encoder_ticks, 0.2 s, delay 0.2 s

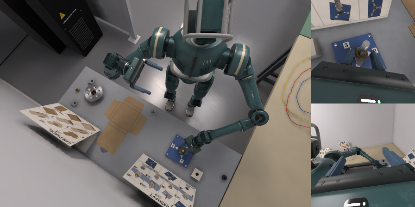R joints 57 47 1 122 -57 70 -5, 332 -149 596, 15 99 -7, 99 -15 -3, 110. L joints 67 38 -97 90 -126 26 23, 556 77 74, 49 -51 -71, -72 -70 0, 44. Torso joints 509. Base. Camera 619 -20 1304, -25 -13 -96, -28 96 -5
2693,2583,2055,3434,1395,2849,1996,110,2813,2482,943,3072,616,2345,2308,44,509,0,0,2048

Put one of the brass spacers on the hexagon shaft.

2693,2583,2055,3434,1396,2850,1996,110,2835,2586,964,3204,612,2395,2329,45,509,0,0,2048
